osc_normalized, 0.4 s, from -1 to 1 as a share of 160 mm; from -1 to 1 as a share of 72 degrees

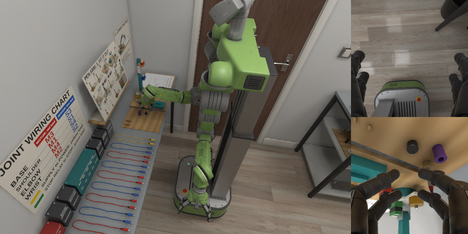R 511 -189 63, 29 -43 -86, 84 54 2, 26, tips 18 -21 146, 18 21 146, -18 20 146, -18 -20 146. L 88 491 21, 3 34 -94, 100 -9 0, 126, tips 18 74 147, 18 -74 147, -18 -74 147, -18 74 147. Base. Camera 157 902 1082, 8 -70 -71, -99 -16 4

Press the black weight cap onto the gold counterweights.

[0.012, 0.068, -0.049, -0.035, -0.008, 0.020, 0.57, 0.000, -0.019, 0.009, 0.000, 0.024, 0.007, 0.000, 0.027, 0.010, 0.000, -0.037, 0.010, 0.003, 0.001, -0.001, 0.000, 0.000, 0.000, -1.00, 0.000, 0.000, 0.000, 0.000, 0.000, 0.000, 0.000, 0.000, 0.000, 0.000, 0.000, 0.000, 0.000, 0.000, 0.000]
